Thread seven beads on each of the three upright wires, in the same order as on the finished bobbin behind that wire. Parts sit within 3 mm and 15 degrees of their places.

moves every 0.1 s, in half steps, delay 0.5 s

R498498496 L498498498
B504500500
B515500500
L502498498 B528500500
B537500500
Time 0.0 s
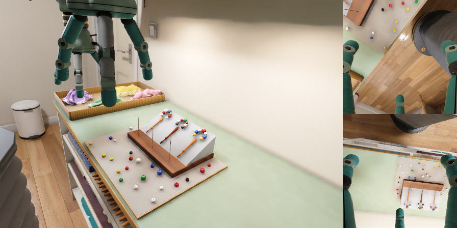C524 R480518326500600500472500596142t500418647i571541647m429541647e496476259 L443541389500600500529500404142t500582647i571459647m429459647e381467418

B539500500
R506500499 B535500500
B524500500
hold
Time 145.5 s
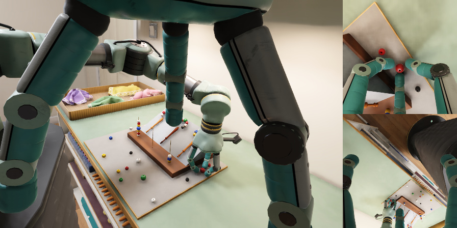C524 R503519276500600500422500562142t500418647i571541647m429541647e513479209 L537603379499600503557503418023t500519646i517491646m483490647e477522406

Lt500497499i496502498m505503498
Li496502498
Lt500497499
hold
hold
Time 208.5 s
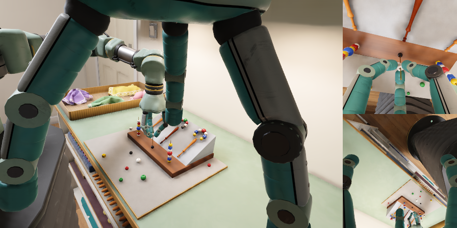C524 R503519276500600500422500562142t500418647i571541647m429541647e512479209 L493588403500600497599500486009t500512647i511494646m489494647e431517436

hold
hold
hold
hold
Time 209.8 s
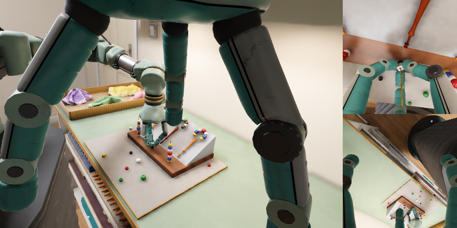C524 R503519276500600500422500562142t500418647i571541647m429541647e512479209 L493595403500600497599500486013t500514647i513493647m488493647e432520436

hold
hold
hold
L498492498
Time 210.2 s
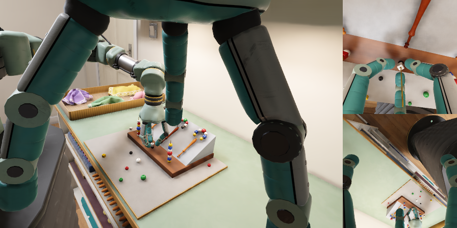C524 R503519276500600500422500562142t500418647i571541647m429541647e512479209 L493595403500600497599500486023t500519647i517490647m483491647e432520436

L498486496
L498474498e506484499
L498460498
L500442500
L500428500
L500414500500502500500
L496408497t500499500i499501500m502501499
L483418476502504502500m502500499
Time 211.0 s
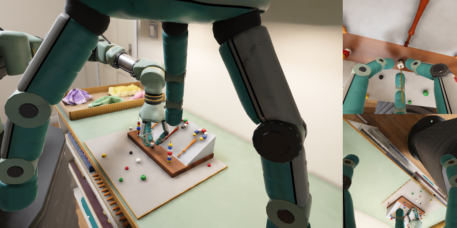C524 R503519276500600500422500562142t500418647i571541647m429541647e512479209 L493593403500600497599500486023t500519647i517490647m483491647e432518436

L466436452502504502500
L451462430502506502500
L441484417
L436502411502504500500
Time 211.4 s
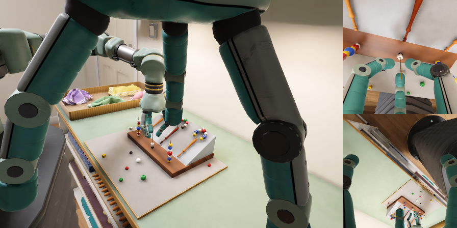C524 R503519276500600500422500562142t500418647i571541647m429541647e512479209 L493584403500600497599499486023t500519647i517490647m483491647e431514436

L436516411500504500500
L443538418500504500500
L451560434500506500500
L466582454e527538493
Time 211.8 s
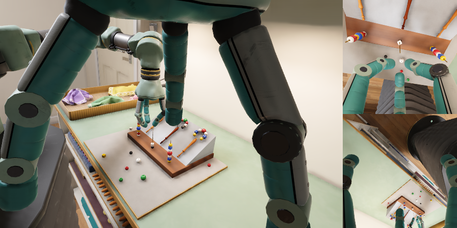C524 R503519276500600500422500562142t500418647i571541647m429541647e512479209 L488572396500600498599500483021t500518647i516491647m484491646e430509436

L481592474500506500500
L490590487500504500500
L495582495500504500500
L498568496
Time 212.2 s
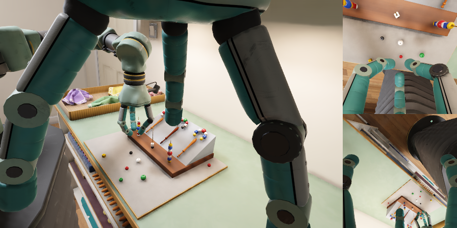C524 R503519276500600500422500562142t500418647i571541647m429541647e512479209 L480575384500600499598500481020t500518647i516491647m484491646e432511436

L499554496
L499536496
L498522496
hold
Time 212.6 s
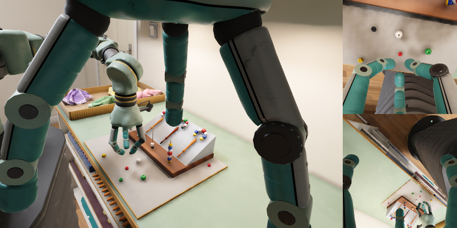C524 R503519276500600500422500562142t500418647i571541647m429541647e512480209 L476589378500600500598500478020t500518647i516491647m484491646e435517435

L498504498
hold
hold
hold
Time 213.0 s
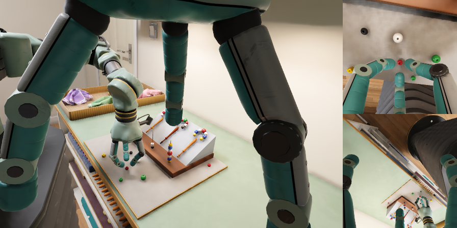C524 R503519276500600500422500562142t500418647i571541647m429541647e512480209 L476599378500600500597500477020t500518647i516491647m484491646e437523434

L498502498
L498504498
L498508498
L498510498
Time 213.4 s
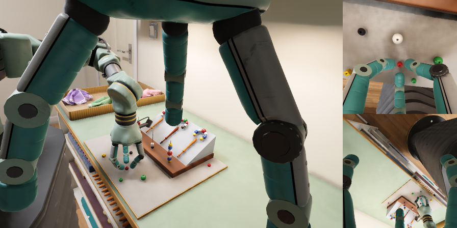C524 R503519276500600500422500562142t500418647i571541647m429541647e512480209 L475601378500600500597500477020t500518647i516491647m484491646e437524434

L498510500
L498508500
hold
L498500500
hold
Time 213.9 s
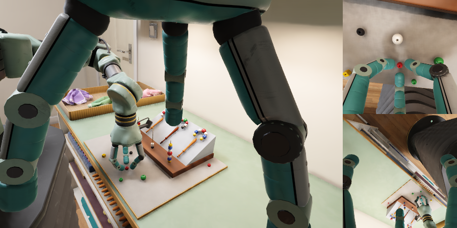C524 R503519276500600500422500562142t500418647i571541647m429541647e512480209 L475601378500600500597500477020t500518647i516491647m484491646e437525434

Lt500495500i496502500m504502500
hold
Lt500495500i496502500m504503500
Lt500499499i498501499m501501499
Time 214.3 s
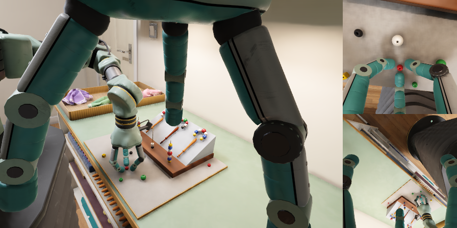C524 R503519276500600500422500562142t500418647i571541647m429541647e512480209 L475603378500600500597500477020t500518647i516491647m484491646e437526434

Lt500497498i495503498m504503498
Lt500497499
hold
hold
L500490498
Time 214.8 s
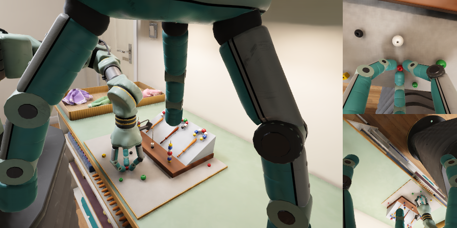C524 R503519276500600500422500562142t500418647i571541647m429541647e512480209 L475603378500600500597500477012t500514647i512493647m488492646e437526434

L500480498t500498499
L500460498
L498440502
L505422507502498500500
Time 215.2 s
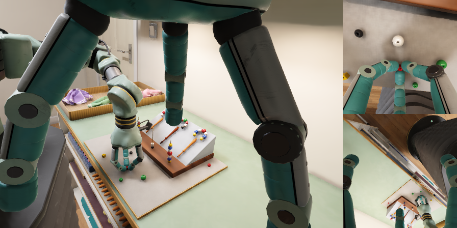C524 R503519276500600500422500562142t500418647i571541647m429541647e512480209 L475603378500600500597500477007t500512646i509495645m490494645e437526434

L512412517i498501499
L522406527500496500500
L529404539500496500500
L532408546500494500500
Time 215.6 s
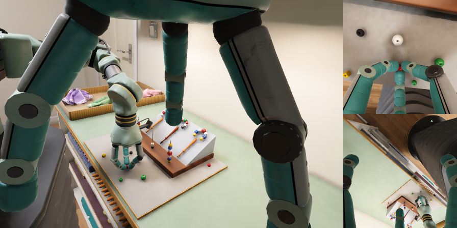C524 R503519276500600500422500562142t500418647i571541647m429541647e512480209 L475601378500600500597500477007t500511646i509495646m490494645e437524434

L535418552500494500500
L542438561500494500500
L551456570500494500500
L553474572
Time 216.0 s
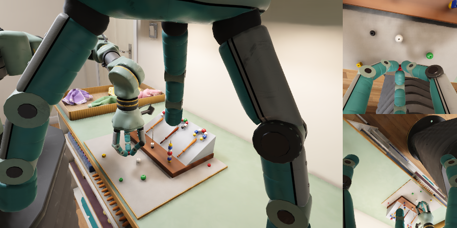C524 R503519276500600500422500562142t500418647i571541647m429541647e512480209 L478586381500600500598500479007t500511646i509495646m490494645e434515435

L551488568500494500500
L539504554
L527514539502496500500e512498497
L515518522
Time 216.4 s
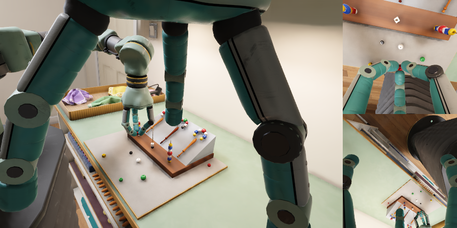C524 R503519276500600500422500562142t500418647i571541647m429541647e512480209 L484574390500600500598500482007t500511646i509495646m490494645e431510436

L505514511502498500500m502501499
Li498500499
L498504500
hold
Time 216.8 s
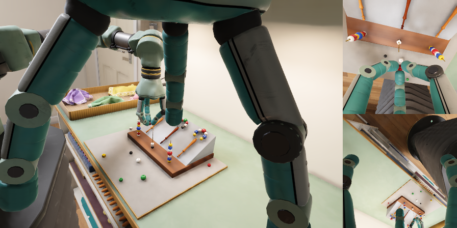C524 R503519276500600500422500562142t500418647i571541647m429541647e512480209 L492572400500600499599500484007t500511646i509495646m490494645e431509436

hold
hold
hold
L500498498i499501499
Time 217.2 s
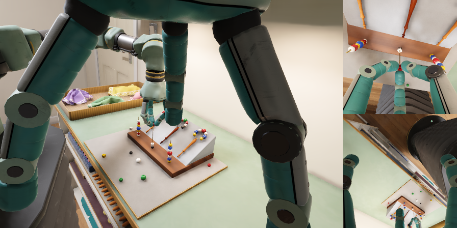C524 R503519276500600500422500562142t500418647i571541647m429541647e512479209 L494575403499600500599500485007t500511646i509494646m490494645e432509435

L500500498
hold
L498502498i498501499
L498502498
L498504498
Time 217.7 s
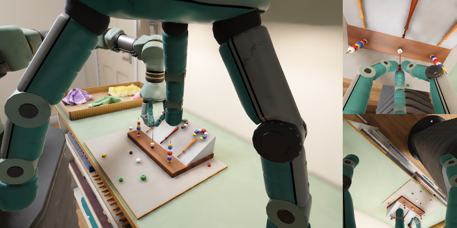C524 R503519276500600500422500562142t500418647i571541647m429541647e512480209 L494576403500600500599500486007t500511646i509494645m490494645e432510436

L498506498t500498499
L498508498
L498510498
L498514498
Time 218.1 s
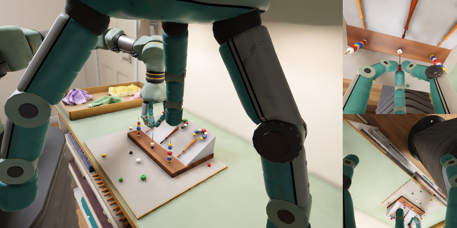C524 R503519276500600500422500562142t500418647i571541647m429541647e512479209 L494576403500600500599500486007t500511646i510494645m490494645e432510436

L498520498
L500526498
L500532500m503501499
L500536500
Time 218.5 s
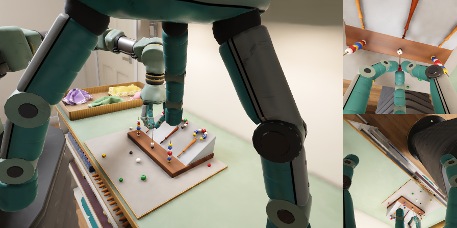C524 R503519276500600500422500562142t500418647i571541647m429541647e512479209 L494578403500600500599500486007t500511646i510494645m490494645e432510436

L500540500
L502542498m502501499
L500538498
L498532498
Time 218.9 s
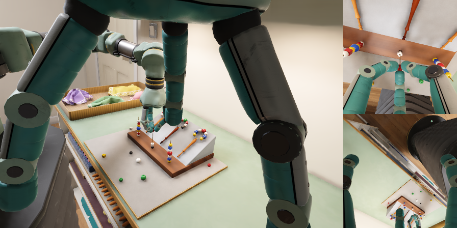C524 R503519276500600500422500562142t500418647i571541647m429541647e512479209 L494581403500600500599500486007t500511646i510494645m490494645e432512436

L498524498
L498516498i498501500
L498508498
hold
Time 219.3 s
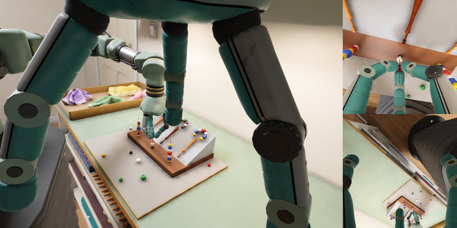C524 R503519276500600500422500562142t500418647i571541647m429541647e512479209 L494588403499600500599501486007t500511645i509494645m490493646e433515435

L498500498i498501499
hold
Lm502502499
hold
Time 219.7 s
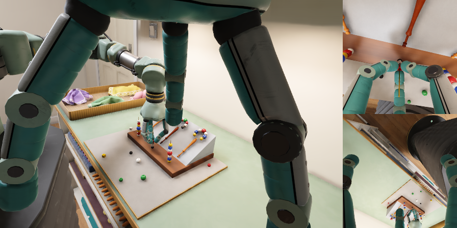C524 R503519276500600500422500562142t500418647i571541647m429541647e512480209 L494592403500600500599500486007t500511645i510494646m490493646e433518435

Lt500499500i499500500m501501500
Lt500499500i500500501m500499500
Lt500502500i501499500m499499500
Lt500503500i503499500m498498500
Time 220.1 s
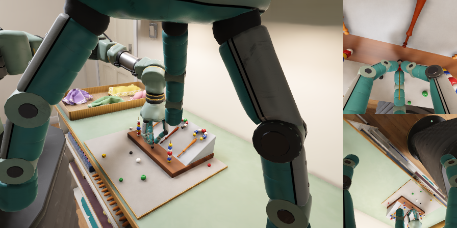C524 R503519276500600500422500562142t500418647i571541647m429541647e512479209 L494593403500600500599500486007t500511645i509494646m490493646e433518435

Lt500505500i504498500m496498500
Lt500506500i506497500m495498500
Lt500505500i505497500
Lt500504501i504498500m497499501
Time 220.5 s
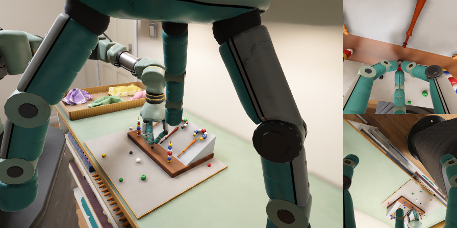C524 R503519276500600500422500562142t500418647i571541647m429541647e512479209 L494593403500600500599500486008t500511646i510494647m489493646e433518435

Lm498499501
hold
Lt500501500m499500500
hold
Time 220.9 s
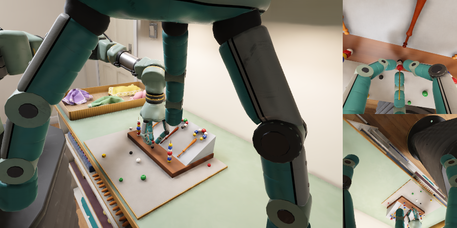C524 R503519276500600500422500562142t500418647i571541647m429541647e512479209 L494593403500600500599500486017t500516646i514492646m486491646e433518435

hold
L498492498
L498484500
L498472500
L496460499
L496444499
L496430501500498500500
L496416499500496500500
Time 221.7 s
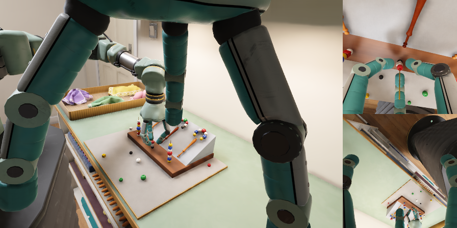C524 R503519276500600500422500562142t500418647i571541647m429541647e512479209 L494593403500600500599500486024t500520646i517490646m483490646e433518435

L495410489500494500500
L494428456500492500500
L492454420500490500500
L493478394500490500500
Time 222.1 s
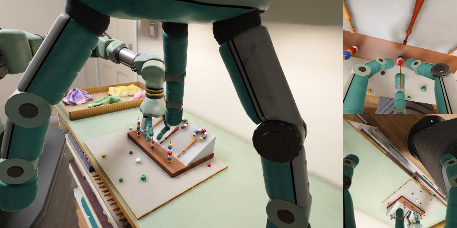C524 R503519276500600500422500562142t500418647i571541647m429541647e512479209 L494586403500600500599500486024t500520646i517490646m483490646e432514436

L494492386500488500500
L491500384500488502500
L488508387500488500500e575504468
L487528399500490500500
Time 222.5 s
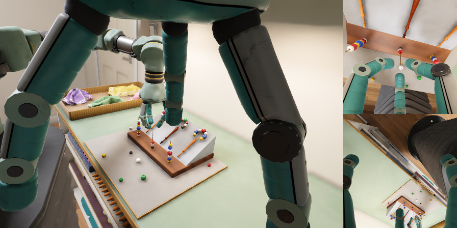C524 R503519276500600500422500562142t500418647i571541647m429541647e512479209 L493575402500600500599500489024t500520646i517490646m483490646e431510436

L487550415500490500500
L490574441498490500500
L491586463498490500500
L494590483498490500500
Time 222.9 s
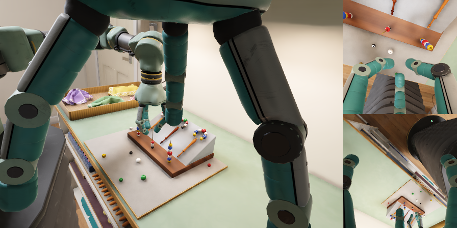C524 R503519276500600500422500562142t500418647i571541647m429541647e512479209 L492573383500600500600500496024t500520646i517490646m483490646e444510431

L495584493500490500500
L498572496
L499558496
L499540496
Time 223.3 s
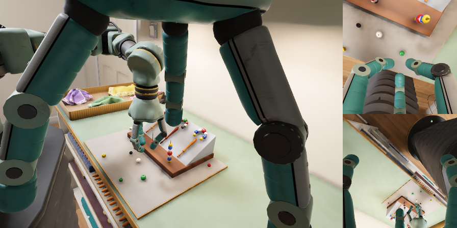C524 R503519276500600500422500562142t500418647i571541647m429541647e512479209 L490581370500600501600500501024t500520646i517490646m483490646e452516427

L498526496
L496514497
hold
hold
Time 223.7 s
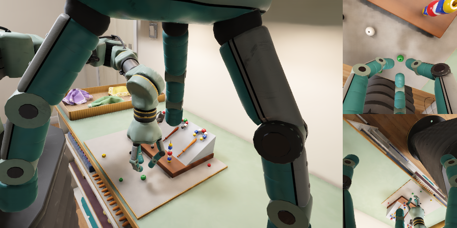C524 R503519276500600500422500562142t500418647i571541647m429541647e512479209 L490595368499600500600501506024t500520646i517490646m483490646e453524426

hold
L498502500
L498506500
L498510498
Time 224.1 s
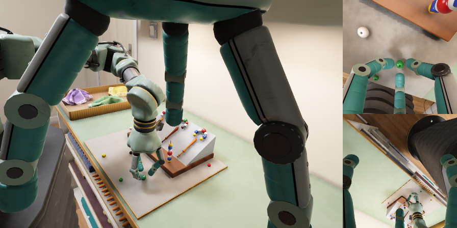C524 R503519276500600500422500562142t500418647i571541647m429541647e512479209 L490600368499600500600501506024t500520646i517490646m483490646e454526426

L498510498
L498510498
L500510498
L498508498
hold
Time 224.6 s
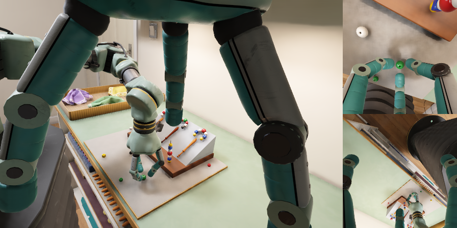C524 R503519276500600500422500562142t500418647i571541647m429541647e512479209 L490600368499600500600501506024t500520646i517490646m483490646e454527426

hold
hold
Lt500496500i496502500m504502500
hold
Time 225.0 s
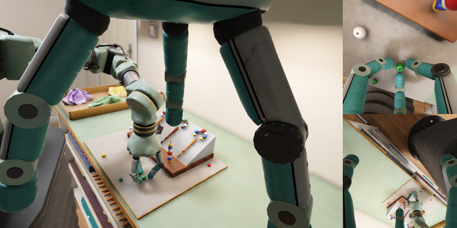C524 R503519276500600500422500562142t500418647i571541647m429541647e512479209 L490602367499600500600501506024t500520646i517490646m483490646e454528425

Lt500496500i496502500m504502500
Lt500499500i499501500m501501500
Lt500497499i496503498m504502498
Lm504502498
hold
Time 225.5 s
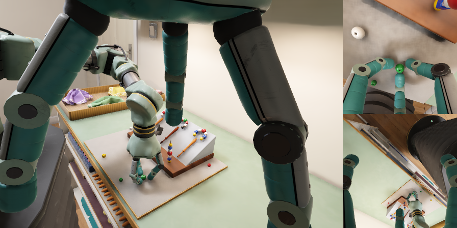C524 R503519276500600500422500562142t500418647i571541647m429541647e512479209 L490603367500600500600500506021t500518646i516491646m484491646e454529425

hold
L500492498i497501499
L500482498
L500464500
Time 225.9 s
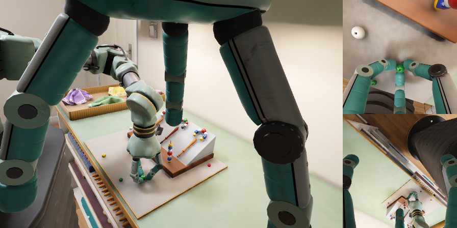C524 R503519276500600500422500562142t500418647i571541647m429541647e512479209 L490603367499600500600501506015t500516646i513492646m487492646e454529425

L501446504
L502430514500502500500
L503418526500504500500
L503412540500508500500
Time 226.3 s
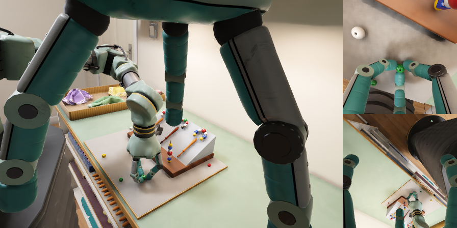C524 R503519276500600500422500562142t500418647i571541647m429541647e512479209 L490603367499600500600501507013t500515646i512493646m488493646e454529425

L502412550500510500500
L503416556500512500500
L503420558500512500500
L504430566500512500500
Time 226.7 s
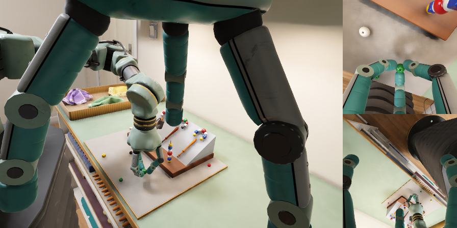C524 R503519276500600500422500562142t500418647i571541647m429541647e512479209 L490595369499600500600500506013t500515646i512493646m488493646e452522427

L506444576500512500500
L505462586500512500500
L503478590500512500500
L503488588500512500500
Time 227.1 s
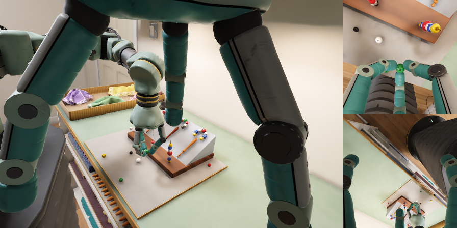C524 R503519276500600500422500562142t500418647i571541647m429541647e512479209 L491581377500600500600500500013t500515646i512493646m488493646e446513430

L504496578500510500500
L506504560502510500500
L505514540502508500500
L503516522502506500500
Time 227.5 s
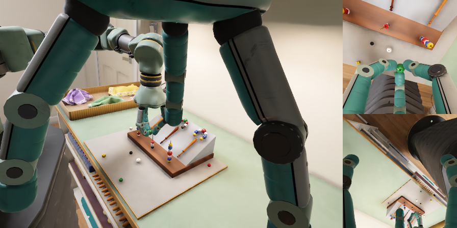C524 R503519276500600500422500562142t500418647i571541647m429541647e512479209 L493573389500600500600500494013t500515646i512493646m488493646e437509434

L499514508
L496508502
L496504499
hold
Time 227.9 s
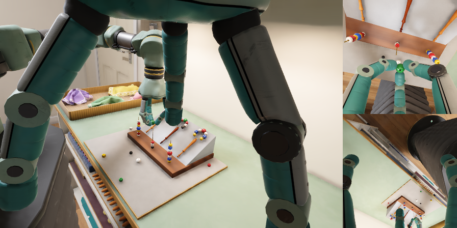C524 R503519276500600500422500562142t500418647i571541647m429541647e512479209 L493572400500600499599500488013t500515646i512493646m488493646e432509435

hold
Li498502499m502502499
hold
hold
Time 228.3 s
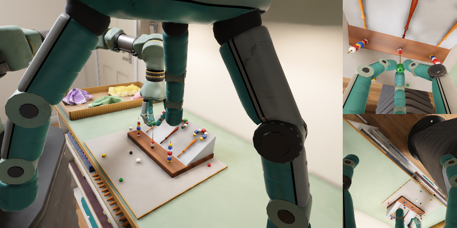C524 R503519276500600500422500562142t500418647i571541647m429541647e512479209 L494575403500600500599500486013t500515646i512493646m488493646e431510436

hold
L499498496
L499500496
L499502496
L498504496
L498506496
L498506498
L498508498
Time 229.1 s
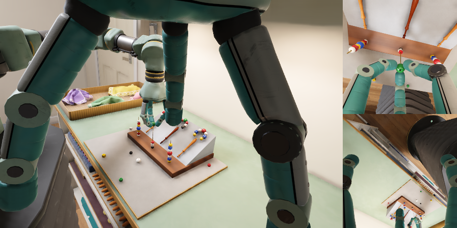C524 R503519276500600500422500562142t500418647i571541647m429541647e512479209 L494576403500600500599500486013t500515646i512493646m488493646e431510436

L498510498
L498516498
L498522498
L498530498
